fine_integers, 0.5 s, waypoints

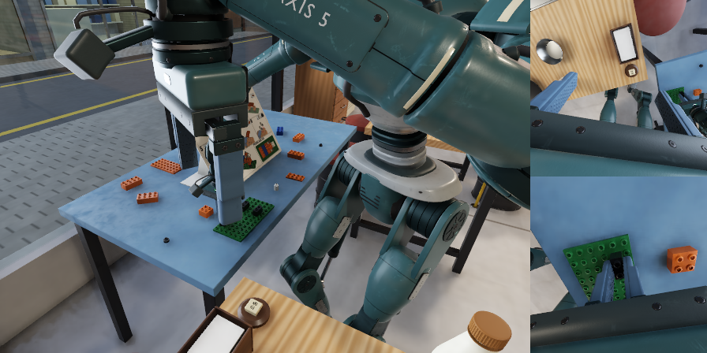R 345 -221 33, 0 0 -100, 49 -87 0, 14. L 512 169 410, 0 0 -100, 0 -100 0, 110. Base. Camera 598 439 575, -44 -75 -50, -87 50 0
34523,-22087,3316,30374,7997,-29,1450,51214,16857,40992,-31415,2,-2,11000,0,0,0

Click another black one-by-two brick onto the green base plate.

34412,-21807,3114,30384,7976,-21,38,51210,16841,40962,-31416,0,0,11000,-18,6,-1
